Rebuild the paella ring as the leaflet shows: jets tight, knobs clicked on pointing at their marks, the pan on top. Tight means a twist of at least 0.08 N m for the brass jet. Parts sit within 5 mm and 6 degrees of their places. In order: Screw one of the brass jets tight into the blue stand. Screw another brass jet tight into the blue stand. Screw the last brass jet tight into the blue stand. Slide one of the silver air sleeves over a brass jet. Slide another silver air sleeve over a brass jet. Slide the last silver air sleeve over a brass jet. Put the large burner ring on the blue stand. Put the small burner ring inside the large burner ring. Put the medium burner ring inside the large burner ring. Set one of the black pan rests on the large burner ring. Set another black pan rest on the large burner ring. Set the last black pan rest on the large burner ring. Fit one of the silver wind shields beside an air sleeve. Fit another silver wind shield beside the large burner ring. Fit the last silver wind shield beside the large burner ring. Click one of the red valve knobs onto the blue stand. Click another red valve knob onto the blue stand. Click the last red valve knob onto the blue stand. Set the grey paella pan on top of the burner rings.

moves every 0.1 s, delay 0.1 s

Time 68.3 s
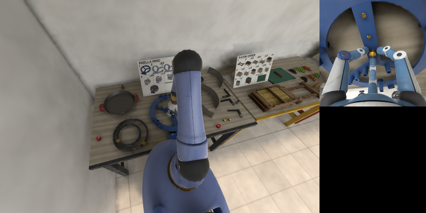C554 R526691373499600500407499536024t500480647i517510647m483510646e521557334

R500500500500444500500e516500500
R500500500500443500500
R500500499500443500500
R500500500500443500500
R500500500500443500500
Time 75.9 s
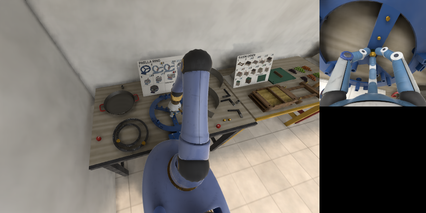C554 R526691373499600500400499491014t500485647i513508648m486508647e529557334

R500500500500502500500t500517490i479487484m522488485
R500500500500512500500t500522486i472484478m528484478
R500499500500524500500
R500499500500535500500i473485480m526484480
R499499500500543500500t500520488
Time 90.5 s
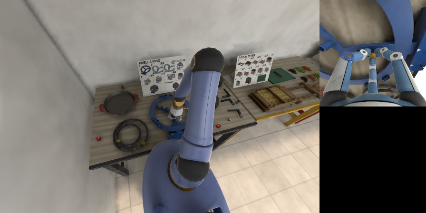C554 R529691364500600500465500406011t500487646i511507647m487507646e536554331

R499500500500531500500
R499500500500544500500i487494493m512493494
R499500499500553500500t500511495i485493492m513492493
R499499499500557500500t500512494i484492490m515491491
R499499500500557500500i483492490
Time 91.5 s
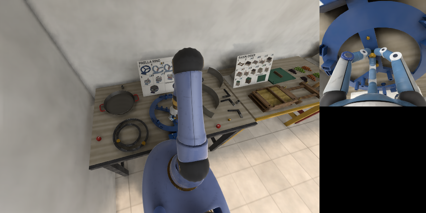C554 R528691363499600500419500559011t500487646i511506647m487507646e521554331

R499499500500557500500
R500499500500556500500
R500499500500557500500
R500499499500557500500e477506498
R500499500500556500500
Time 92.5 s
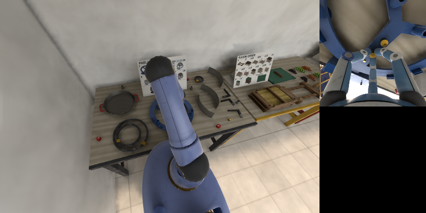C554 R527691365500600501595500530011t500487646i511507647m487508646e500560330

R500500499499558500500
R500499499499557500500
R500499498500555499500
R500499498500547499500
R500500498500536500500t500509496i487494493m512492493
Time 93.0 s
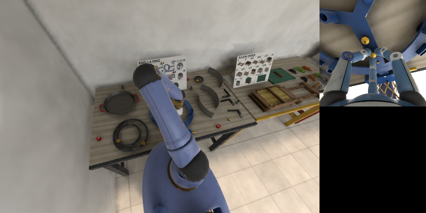C554 R528691365501600500572500431011t500487646i511507647m488508646e489566329

R500500498500520500500t500503499i495498498m504497498
R499500498t500499500i500501500m499500500
R499500498499500500500i501501500m499501500
Rt500499500i501501500m498501500
Rt500498499i501501499m498501500
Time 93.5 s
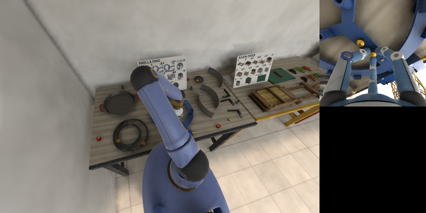C554 R528691365501600500552500415015t500485647i514507648m486509646e487568328

Rt500496499i502502499m497502500
Rm499501500
Rt500498500
Ri502501500m499500500
R500500500500498500500
R500500500500485500500t500499501e501499500
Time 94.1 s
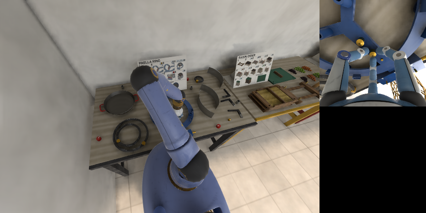C554 R528691364500600500552500415022t500481646i516509647m484510646e487568328

R500500501500470500500
R500499500500457500500m499500501
R500499500500448500500
R500499500500444500500e517490501
R500499500500442501500
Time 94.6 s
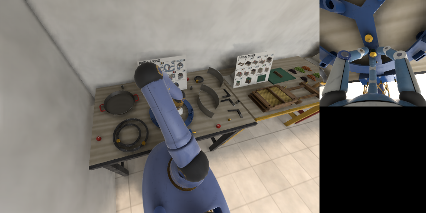C554 R528691365501600500592499462024t500480647i517510647m483510647e491564329

R500500500500442501500
R500500500500442500500e517491502
R500500500500443500500
R500500500500443500500
R501500500500443500500
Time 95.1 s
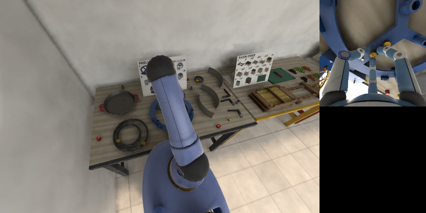C554 R527691364500600501567500574024t500480647i517510647m482510647e505558330

R500500500499443500500
R500500500499443500500
R500500500500443500500
R500499500500443501500e517496500
R500499500500443500500
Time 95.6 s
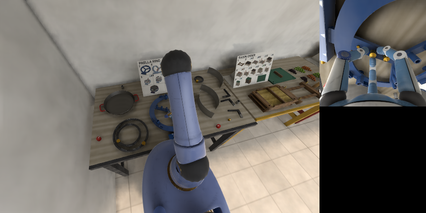C554 R527691363500600500464500593024t500480647i517510647m482510647e515555331

R500500500500442500500
R500500499499443500500
R501500500500443500500
R500500500500443500500
R500500500500443500500
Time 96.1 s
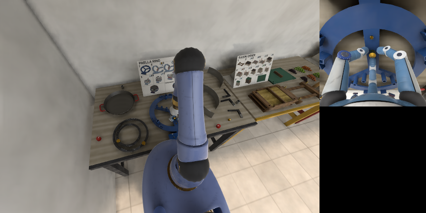C554 R528691363500600500402500520024t500480647i517510647m483510647e523554331

R500500500500443500500
R500499500500443500500
R500499500500443500500e515500500
R500500500500443500500
R499501499500445500500t500503500i498499500m503498500
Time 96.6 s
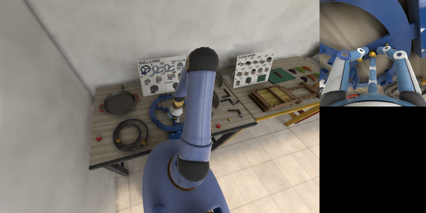C554 R529691364500600500438500421024t500480647i517510647m483510647e533554331

R500500499500453500500t500506500i496498500m505497500
R500500500500464500500i496498500m505497500
R500500500500481500500t500506500i496498500m505497500
Rt500500499i495497500m505497499
Rt500502499i499499499m502499499e506501499
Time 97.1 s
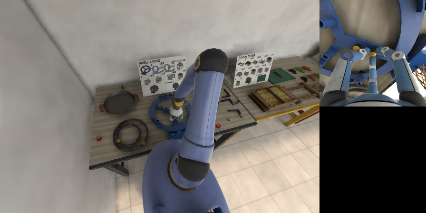C554 R529691364501600500510500401015t500485647i514508647m487507647e540555331

R500500500500500500500t500508497i493496496m508496496
Rt500513494i487493492m512493492
Rt500514494i486492492m515492491
R500499500500503501500i486491492
R500499500500514501500t500513493i486491491
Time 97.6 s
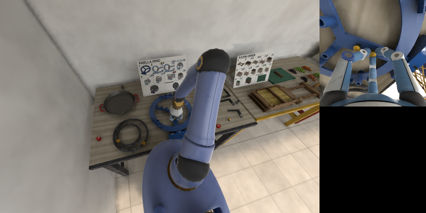C554 R529691364501600500511500401011t500486647i513508646m489506646e541555331

R500499499500528500500i485491491m515491491
R500499499499542499500t500513493i484491490m515490490
R500499500499551500500
R500499500500555500500t500514493e480497500
R500499499500555500500
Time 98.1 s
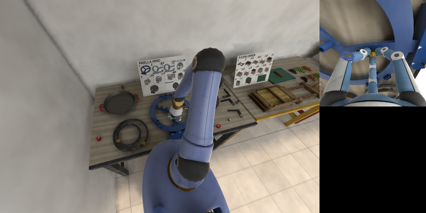C554 R529691364500600499443499418011t500486647i512507646m489506646e534554331

R500499499500555500500
R500499499500556500500
R500498499499556499500
R500498498499555500500
R500499498500555500500
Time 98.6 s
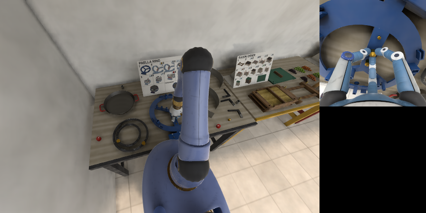C554 R528691363500600499401500511011t500486647i512507646m489506646e525554331

R500498499500554500500i486490491m516492490
R500498499499554500500e480501499
R500499499500556500500
R500499499500556500500
R500498499500554500500
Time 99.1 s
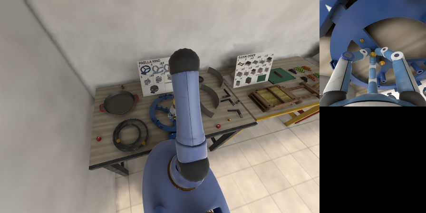C554 R528691363500600500452500588011t500486647i512507646m489506646e517555331

R499499499500555500500
R499499499500555500500
R499499499500555500500
R499499500500555500500e477507497
R499499500500555500500
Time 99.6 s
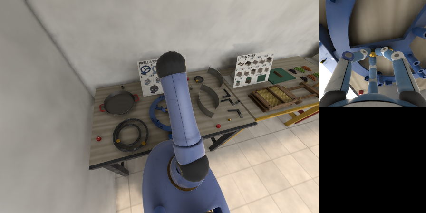C554 R527691364500600500553500585011t500487647i513507646m489507646e508557330

R500499500500554500500
R500499500500555500500
R500498500500555499500
R500499500500555499500
R500499500500553500500e480510498
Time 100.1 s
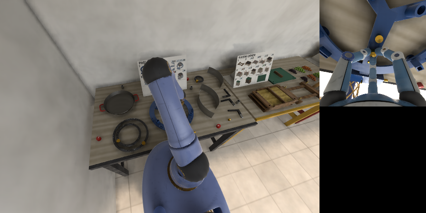C554 R528691364500600500599500484011t500487647i513507646m489507646e494563329

R500499500500546500500i484490490m515490490
R500499500500535499500t500510495i488493493m512492493
R500499500500519499500t500503499i496497498m504497498
R500499500500506500500t500499500i501500500m500501500
Rt500499500i501500500m499501500
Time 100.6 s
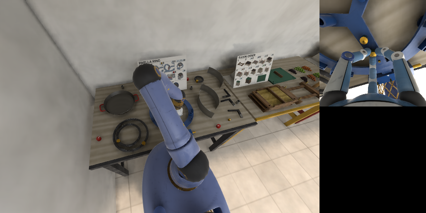C554 R528691365501600500570499429012t500486647i513508646m489507647e489566329

Rt500498500i501501500m499501500
Rt500498499i502501499m498501499
Rt500495499i504502499m496502499
Rt500496500i503502500
Ri501501500
Ri500500501
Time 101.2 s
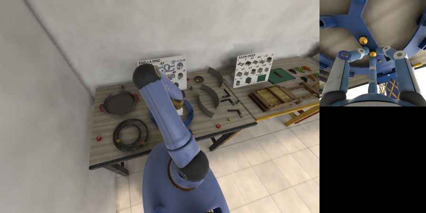C554 R528691365500600500570500428022t500480646i517510646m485509646e489566329

R500500500500498500500
R500500500500485500500
R500500500500470500500
R500499500500457500500
R500499500500447500500e516491501
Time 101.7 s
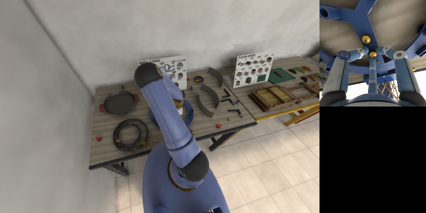C554 R528691365501600500589499454024t500480647i517510647m483510646e493564329

R500500500500443500500
R501500500500443501500
R501500501500443501500
R500500500500443500500e517493501
R499499500500443500500
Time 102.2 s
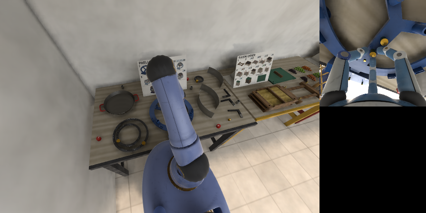C554 R527691364500600500588500548024t500480647i517510647m483510646e502559330

R499499500500443500500
R501500500500443500500
R500500500499443500500
R500500500499443500500
R500500500500443501500
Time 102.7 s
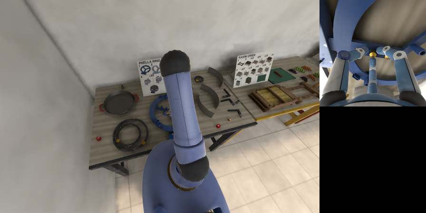C554 R527691363500600500496500600023t500480647i517510647m483510646e512556330

R501499500500443501500
R500499500500443500500e514497500
R500500500500443500500
R500500499500443500500
R500500499500444500500
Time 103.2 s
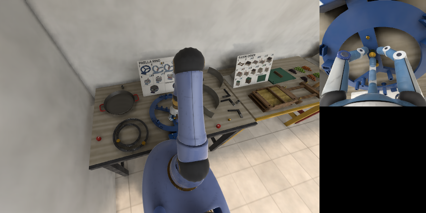C554 R528691363500600500409500541023t500480647i517510647m483510646e523554331

R499500500500443500500
R500500500500443500500
R501500500500443500500
R500500500500443500500
R500500500500443500500e514501500
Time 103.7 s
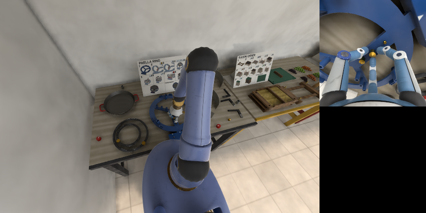C554 R529691364500600500422500437023t500480647i517510647m483510646e533554331

R500500499500443500500
R500500499500445500500t500504500i497499500m501499501
R500500500500453500500t500506500i495497500m503498501e523504499
R500500500500464500500t500506500e526505499
R500500500500480501500t500506500i495497500m505497500
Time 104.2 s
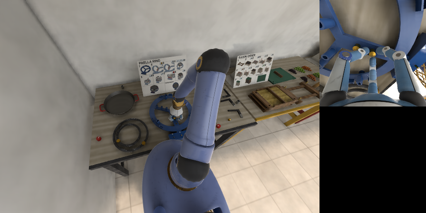C554 R529691364501600500515500401019t500483647i515509647m484509647e542555331

R500500500t500501499i499500499m505497499
R500500500500500500500i500500499m505497499
Rt500505498i495496498m504498498
R500500500500503500500t500510496i490493495m508495495
R500500500500515500500t500513495i486491493m512493493
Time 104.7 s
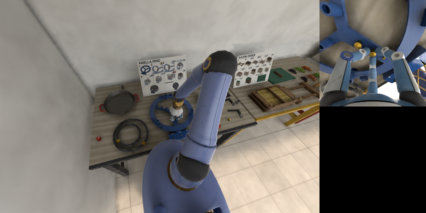C554 R529691364501600500533500405014t500484647i513508647m488507647e547556331

R500500500500529500500
R500499499500542500500m512492493
R500499499500552500500t500513494i485491491m513491492
R500500500500555500500t500515493i483490490m515490491
R500500500500556500500t500515492m516490490
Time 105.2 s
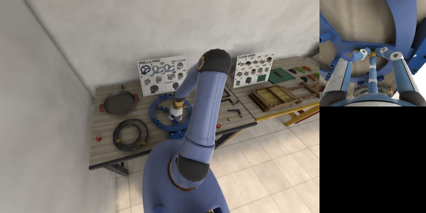C554 R529691364500600500471500404011t500486647i512507647m489507647e541555331

R500500500500556500500
R500500500499556500500
R500499500499556500500
R500499500500556499500
R500499500500556499500e478500500
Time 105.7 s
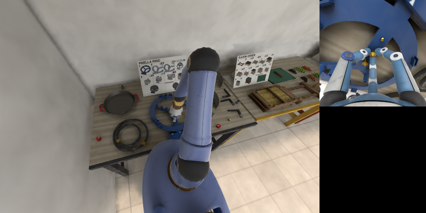C554 R529691363500600500400500492011t500486647i511508647m489507647e530554331

R499499499500555500500
R500499499500556500500
R500499499500556500500
R500499500500556500500
R499499500500556500500
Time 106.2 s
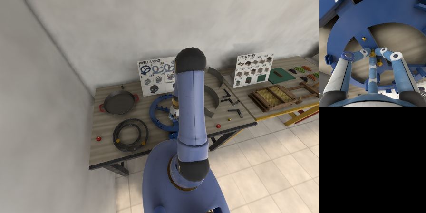C554 R528691363500600500445500584011t500486647i511508647m489507647e520554331

R499499499500556500500i484488489
R499499499500556500500
R499499500500555500500e478504499
R500499500500556500500
R500499499500555500500
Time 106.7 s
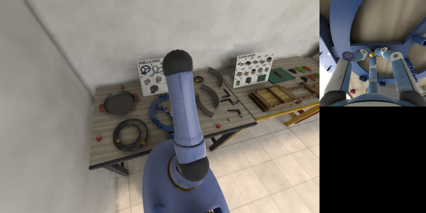C554 R527691364500600500539500592011t500486647i511507647m489507647e512556331

R499499499500555500500
R499499499500556500500
R499499499500556499500
R499499499500556499500
R499499499500554500500e478510497
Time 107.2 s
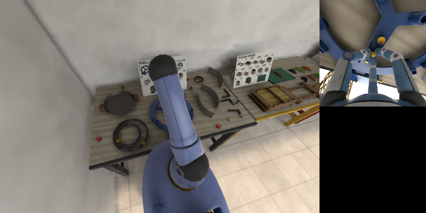C554 R528691365500600500600500498011t500486647i512507647m489508647e499561330

R499499499500546500500t500514493m515488489
R499499499500535500500t500511495i487491492m511491492
R499499499500519500500t500504499i495497498m504497498
Rt500499500i500501500m499500500
Rt500499500i501501500m499501500
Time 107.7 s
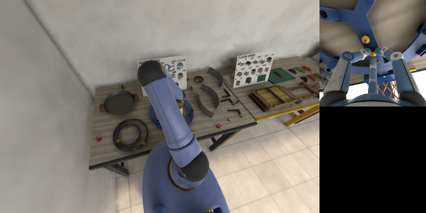C554 R528691365500600500578500438012t500486647i512508647m489508647e493563329

Rt500498499i501500499m498500499
Rt500498499i501500499m498501499
R500500500500500500500t500495500i503502499m496502500
Rt500496500i503502499
Rm497501500
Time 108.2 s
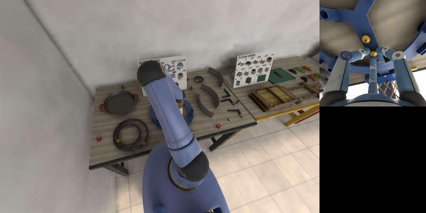C554 R528691365500600500578500438019t500483647i516509647m486509646e493563329

Ri501500500m498500500
R501500500500497500500
R501500500500485500500
R500499500500471500500
R500499500500457500500
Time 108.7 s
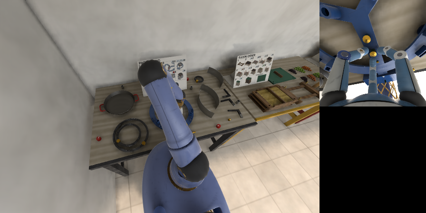C554 R528691365500600500584500446024t500480647i518510647m483510646e494563329

R500500500500447500500
R501500500500443500500
R501500500500443500500
R500500500500443500500e517494502
R500500501500443500500
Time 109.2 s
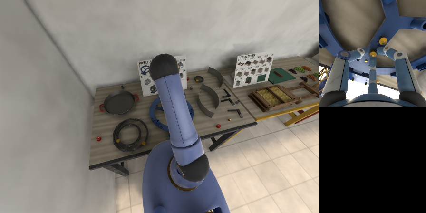C554 R527691364500600501592500540024t500480647i518510647m483510646e505558330

R500500500499443500500
R501500500499442500500
R500500500500443500500
R500500500500443501500
R500499500500443501500
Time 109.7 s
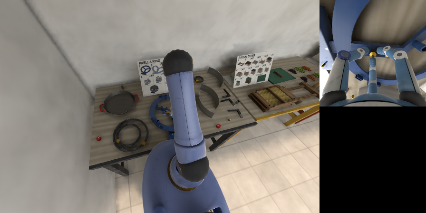C554 R527691363500600500505500600024t500480647i517510646m483510646e515555331

R500499500500444500500
R500500500500443500500
R500500500500443500500
R500500500500443500500
R500500500500443500500
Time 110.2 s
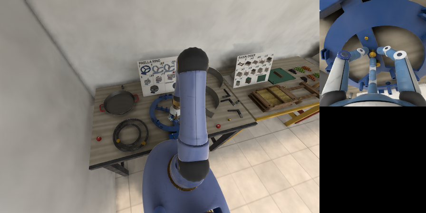C554 R528691363500600500413500550024t500480647i517510647m483510646e525554331

R500499500500443500500e513500499
R500499500500443500500
R500500499500443500500
R500500499500444500500
R500500500500443500500
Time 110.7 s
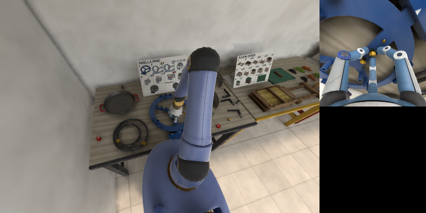C554 R529691363500600500417500445024t500480647i517510647m483510646e534554331

R500500500500443500500
R500500500500443500500
R500500500500445500500t500503500i498499500m502499500
R500500500500453500500t500505500i496498500m504498500
R500500500500464501500t500505500e522506499
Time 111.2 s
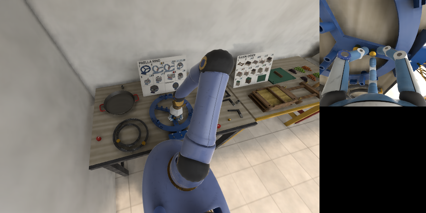C554 R529691364501600500520499402022t500482647i517510647m484510646e547556331

R500500500500480501500t500505500i496497500m504497500
Rt500500499i496497500m504497500
R500500500500500500500t500499500i498499500m504497500
Rt500504498i496498497m503498498
R500500500500503500500t500511496i489493493m510494494
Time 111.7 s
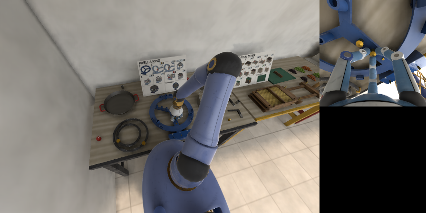C554 R528691365500600500544500410015t500484647i514508647m488507647e551557330

R500500500500515500500t500516492i481489488m518490488
R500500500500529500500t500517492i480488487m520489487
R500500500500542500500t500517491i478488486m521488486
R500499500500552500500t500519489i476487483m523486483
R500499499500556499500t500521488i473486481m525485481
